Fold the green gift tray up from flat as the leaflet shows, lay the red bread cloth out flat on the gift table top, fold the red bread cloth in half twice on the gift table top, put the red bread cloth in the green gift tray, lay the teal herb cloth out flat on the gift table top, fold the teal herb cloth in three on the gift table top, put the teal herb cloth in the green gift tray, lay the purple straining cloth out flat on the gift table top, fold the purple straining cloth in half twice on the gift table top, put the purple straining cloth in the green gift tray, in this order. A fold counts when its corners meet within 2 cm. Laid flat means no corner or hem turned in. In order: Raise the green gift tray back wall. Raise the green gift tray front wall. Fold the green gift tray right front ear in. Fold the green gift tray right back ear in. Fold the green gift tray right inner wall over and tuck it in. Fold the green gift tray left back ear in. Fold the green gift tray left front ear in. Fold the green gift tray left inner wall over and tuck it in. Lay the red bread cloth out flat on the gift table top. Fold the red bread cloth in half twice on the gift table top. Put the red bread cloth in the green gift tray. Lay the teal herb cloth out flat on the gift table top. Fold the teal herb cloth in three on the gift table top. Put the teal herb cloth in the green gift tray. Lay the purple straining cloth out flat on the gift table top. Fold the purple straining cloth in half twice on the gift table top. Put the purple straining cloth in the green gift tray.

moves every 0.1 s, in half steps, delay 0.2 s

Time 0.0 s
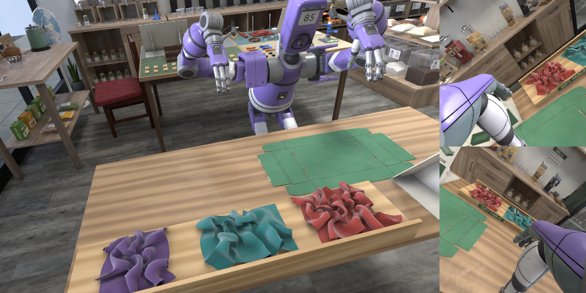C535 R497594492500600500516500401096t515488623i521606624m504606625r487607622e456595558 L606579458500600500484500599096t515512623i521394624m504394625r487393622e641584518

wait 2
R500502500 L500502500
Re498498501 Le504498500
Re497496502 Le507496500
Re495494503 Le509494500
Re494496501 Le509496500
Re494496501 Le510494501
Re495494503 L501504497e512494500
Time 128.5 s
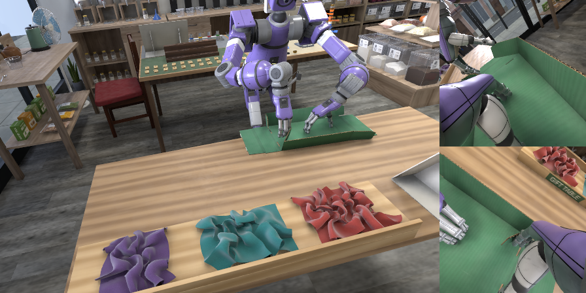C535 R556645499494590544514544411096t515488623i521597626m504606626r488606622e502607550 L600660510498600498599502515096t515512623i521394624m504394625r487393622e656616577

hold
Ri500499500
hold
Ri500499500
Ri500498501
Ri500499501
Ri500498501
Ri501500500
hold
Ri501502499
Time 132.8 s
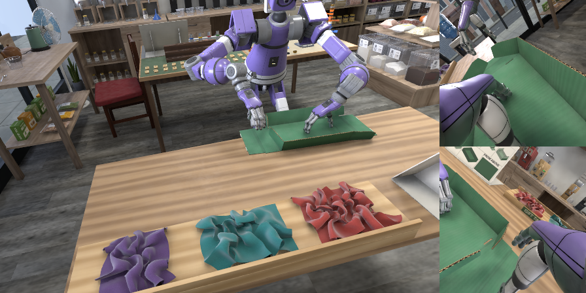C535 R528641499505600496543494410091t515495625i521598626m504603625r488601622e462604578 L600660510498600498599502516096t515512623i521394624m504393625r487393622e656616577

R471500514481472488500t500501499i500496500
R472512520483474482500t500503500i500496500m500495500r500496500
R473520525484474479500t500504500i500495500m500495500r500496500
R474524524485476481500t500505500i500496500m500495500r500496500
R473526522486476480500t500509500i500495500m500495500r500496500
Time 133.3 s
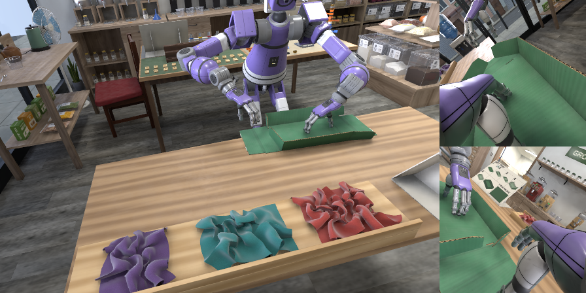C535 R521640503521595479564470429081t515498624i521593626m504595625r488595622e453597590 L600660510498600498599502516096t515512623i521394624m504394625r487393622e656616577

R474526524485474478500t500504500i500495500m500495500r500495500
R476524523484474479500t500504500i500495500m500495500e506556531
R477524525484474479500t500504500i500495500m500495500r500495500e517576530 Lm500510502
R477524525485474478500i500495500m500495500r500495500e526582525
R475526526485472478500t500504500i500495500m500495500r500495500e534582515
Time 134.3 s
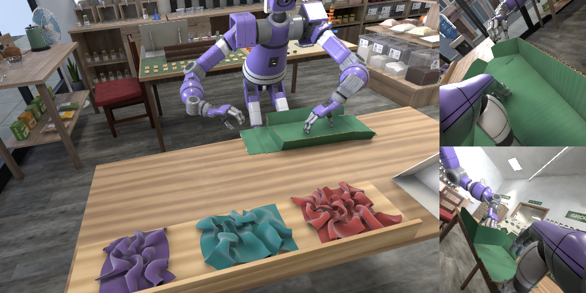C535 R509654516564572474567431472053t515512625i521580625m504580626r488581622e459621603 L600660510498600498599502516096t515512623i521394624m504394625r487393622e656616577

R523526496i500501500
R532506491m500501500
R535500489t500499500
R536500491
R534500492
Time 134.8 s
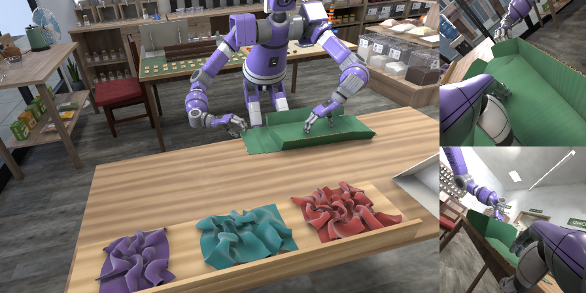C535 R514663516570567476564426478049t515515625i521579625m504579625r488580622e466629599 L600660510498600498599502516096t515512623i521394624m504394625r487393622e656616577

R527500491
R515502494
Lm501509501
hold
hold
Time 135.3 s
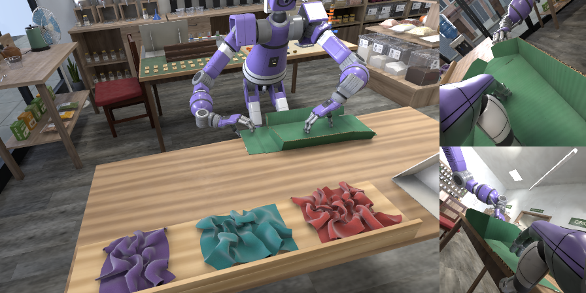C535 R521663514570568476564426478050t515514624i521579625m504579625r488580622e469631598 L600660510498600498599502516096t515512623i521394624m504394625r487393622e656616577

R500500500
hold
Lm500510502
Lm500510503
hold
R502496499e496494498
R502490499e493490500
R501482497e491490500
R499474498e488490502
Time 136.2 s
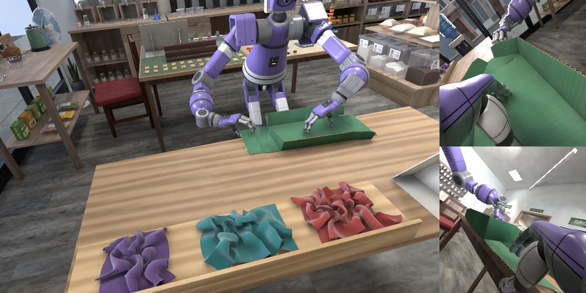C535 R522662514570567476564426478050t515514624i521579625m504579625r488580622e468630598 L600660510498600498599502516096t515512623i521394624m504393625r487393622e656616577

R498468497502498499500e488486500
R500464496e490486494
R505464493500494500500e491486489
R508462491500492500500e495486482
R511460487500490500500e500484475
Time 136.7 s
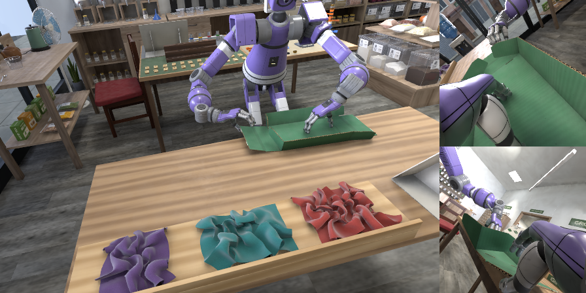C535 R521654514570567477564426478050t515514624i521579625m504579625r488580622e466627598 L600660510498600498599502516096t515512623i521394624m504394625r487393622e656616577

R516456484499488503500
R522460483501486506500t500502500
R528460480502486508500
R530462480502486508500t500504500
R535464480502486508500
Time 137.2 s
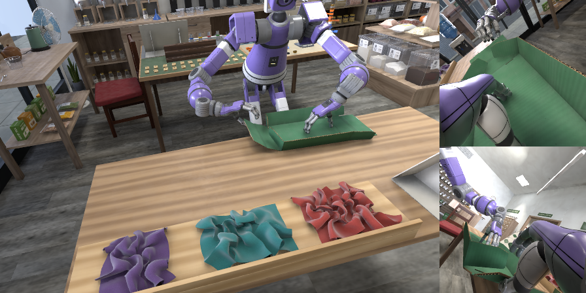C535 R526644510570570485568428485052t515512624i521579625m504579625r488580622e465623590 L600660510498600498599502516096t515512623i521394624m504394625r487393622e656616577

R537468481500486509500t500505500
R542470481501486511500
R544472484501486511500t500505499
R547474485500486509500 Lm501510502
R547480489500486507500
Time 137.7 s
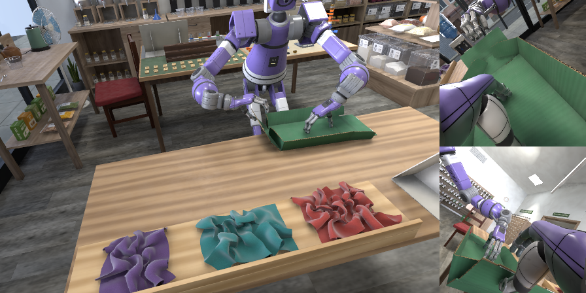C535 R534636506566575494575434493051t515513625i521579625m504579625r488580622e470619579 L600660510498600498599502516096t515512623i521394624m504394625r487393622e656616577

R547484489500486509500
R549486493499486510500t499503500
R552490494499486510500e529486465 Lm501509503
R539494496500490507500
hold
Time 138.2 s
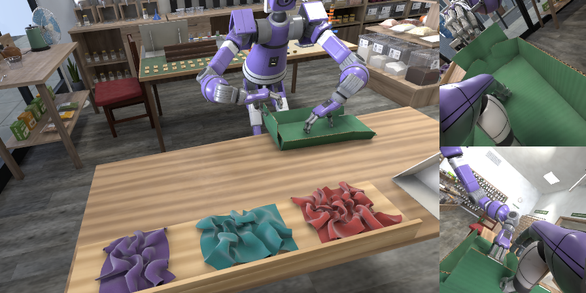C535 R547630504559581503581441505049t515515624i521579625m504579625r488580622e478616567 L600660510498600498599502516096t515512623i521394624m504394625r487393622e656616577

Rt499501500
hold
Lm500510502
hold
R502502499t500501501
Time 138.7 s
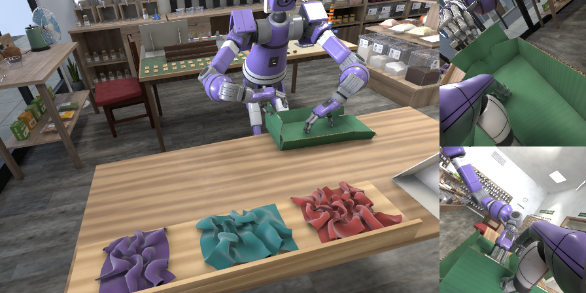C535 R551630504557582505582443507049t515515624i521579625m504579625r488580622e481615564 L600660510498600498599502516096t515512623i521394624m504394626r487393622e656616577

Rt500500501
Lm500509501
hold
hold
hold
Rt500500499
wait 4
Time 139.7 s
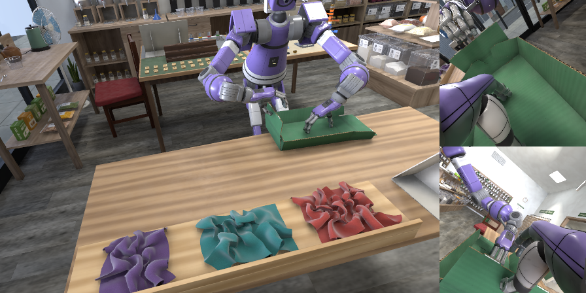C535 R551630504557582505582443507050t515514624i521579625m504579625r488580622e481615564 L600660510498600498599502516096t515512623i521394624m504394625r487393622e656616577

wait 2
R512498498500496500500
R521496497500492500500
R527498499 Lm501509503
R528502500
R530508504
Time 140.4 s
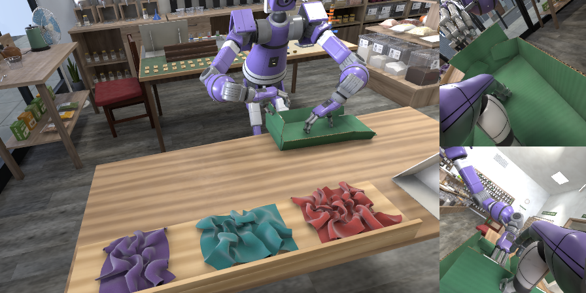C535 R553629504556582507582443510051t515513624i521579625m504579625r488580622e483615563 L600660510498600498599502516096t515512623i521394624m504394625r487393622e656616577

R527512503t500503500
R527514503
R524516502t500503501
R517512502t500504501
hold
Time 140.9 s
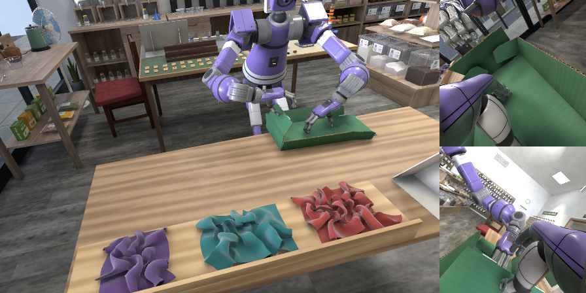C535 R560631505556582507582443510051t515513624i521579625m504579625r488580622e486616562 L600660510498600498599502516096t515512623i521394624m504394626r487393622e656616577

hold
hold
hold
R509512500t500503499
R517522502
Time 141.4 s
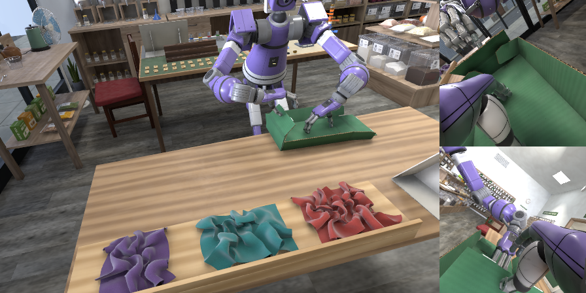C535 R562632505556582507582443510050t515514625i521579625m504579625r488580622e487617562 L600660510498600498599502516096t515512623i521394624m504394626r487393622e656616577

R519530501 Lm500509501
R517530502
R514530501
R509530500t500499500
R506522499
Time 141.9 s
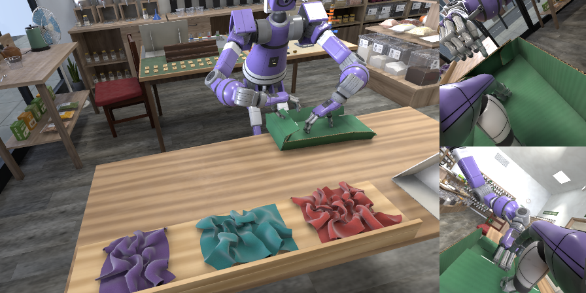C535 R565637506556582507582443510047t515517624i521579625m504579625r488580622e489619562 L600660510498600498599502516096t515512623i521394624m504394625r487393622e656616577

hold
Rt500495501
Rt500494501
Rt500493501 Lm501509502
Rt500493501 Lm501509503
Rt499492501
Rt499491501
Rt499491501
Rt499490501
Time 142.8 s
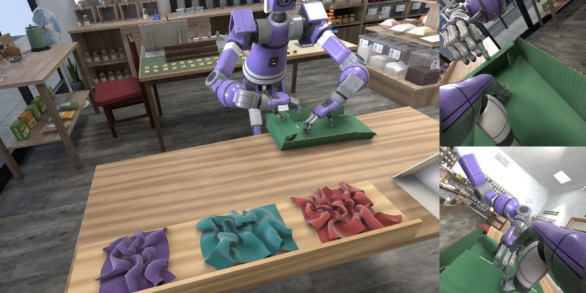C535 R566639506556582507582443510046t515518624i521579625m504579625r488580622e490620562 L600660510498600498599502516096t515512623i521394624m504393625r487393622e656616577

Rt499490501 Lm501509502
Rt499489501
R502514499
Rt499488500
hold
Rt499487500
hold
Rt499486500
hold
Rt499485500
hold
Rt499485500
Rt499484500
hold
hold
Rt499484499
Rt499483499
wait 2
Rt499483500
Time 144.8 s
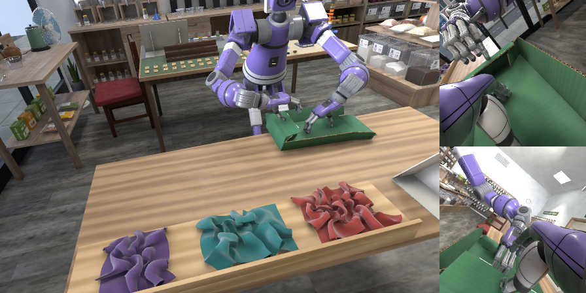C535 R566638506556582507582443510049t515515624i521579625m504579625r488580622e490620562 L600660510498600498599502516096t515512623i521394624m504393625r487393622e656616577

Lm502509501
Rt499484500
hold
Rt499485500
Lm501510502
hold
Lm501510503
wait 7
Rt499485499
hold
R494514497501500502500
R489512497500500504500 Lm501510502
R484512496500500507500t500486500
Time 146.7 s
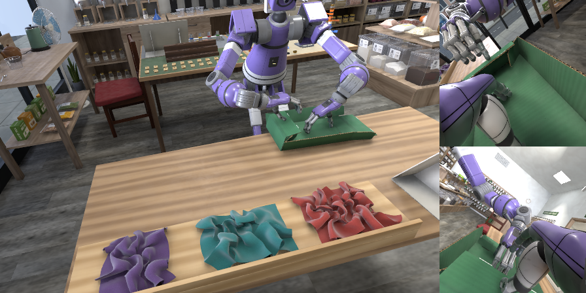C535 R566638506556582507582443510049t515515624i521579625m504579625r488580622e490620562 L600660510498600498599502516096t515512623i521394624m504393625r487393622e656616577

R484512496500500509500t500487500
R483514494500500509500t500488500
R481516495499500510500t500490500e488488500
R482518497499500510500t500492500
R485520497499500510500
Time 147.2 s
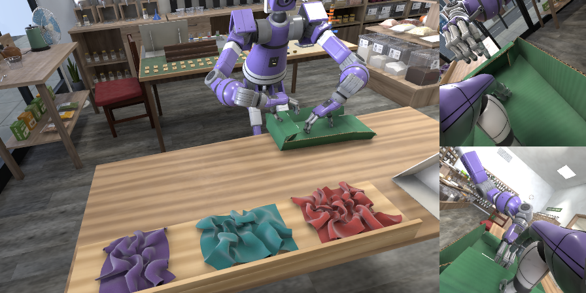C535 R563639505551586506585448510052t515513624i521579625m504579625r488580622e488618562 L600660510498600498599502516096t515512623i521394624m504393625r487393622e656616577

R489522497499500510500t499491500
R492522498500500509500 Lm501511502
hold
hold
hold
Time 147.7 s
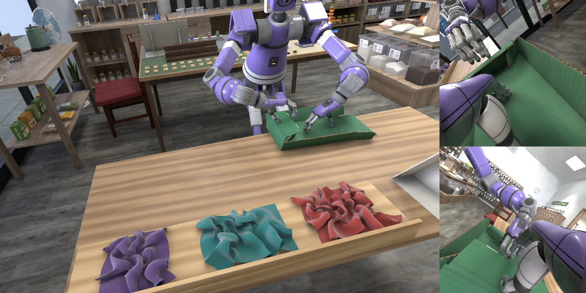C535 R560641505544590505589456511046t516519622i521579625m504579625r488580622e487616561 L600660510498600498599502516096t515512623i521394624m504393625r487393622e656616577

hold
Rt499486501
Rt499485501
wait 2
Rt499485502
L503506501505498493500
L498484501506494490500
Rt499484501 L495462499503490489500
Rt498483501 L493448495502488492500m500499500
Rt498482501 L493454500503482494500m499492498e509474492
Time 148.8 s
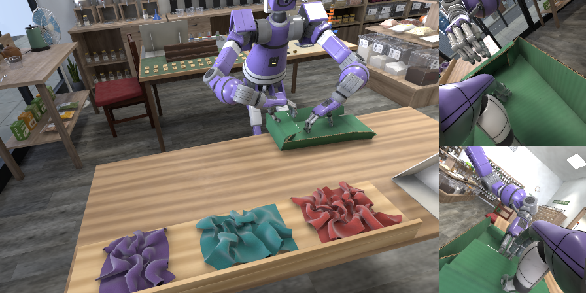C535 R560641505543590505589456511045t516520623i521579625m504579625r488580622e487616561 L600659511501600500598499518096t515512623i521394624m505401627r487393622e656615577

L493470508503474494500m499491498e517482502
Rt498481501 L495480515505470493500
L493484516506468494500m500497500
Rt497480500 L493484516506468494500i500501500
L494484517506466494500
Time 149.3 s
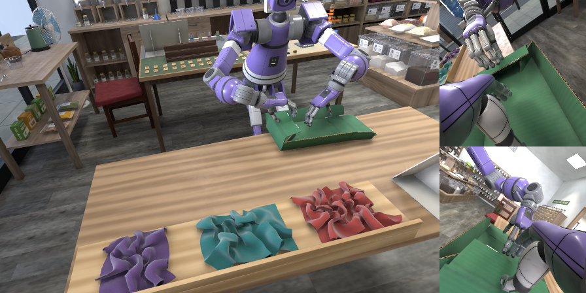C535 R560641505543590505589456511045t516519623i521579625m504579625r488580622e487616561 L599649512507600504593492537096t515512623i521394624m504395625r487393622e659610576

Rt497479500 L493484516506466494500
L493484516506466494500
L495484515506468494500
Rt498482500 L495484515506468494500
L496486516505468493500r500501500
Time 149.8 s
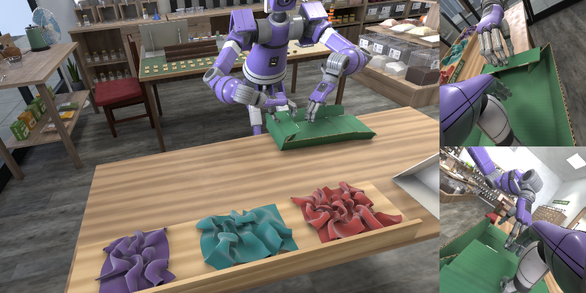C535 R560641505543590505589456511047t516517623i521579625m504579625r488580622e487616561 L597644517510599511576485563096t515512623i521395624m504394626r487393622e661609577

Rt498483500 L494484517505468493500
Rt498484500 L494484517506466494500
L493484516506466494500
Rt498485500 L494490513506468494500
Rt498486500 L493502508505468497500
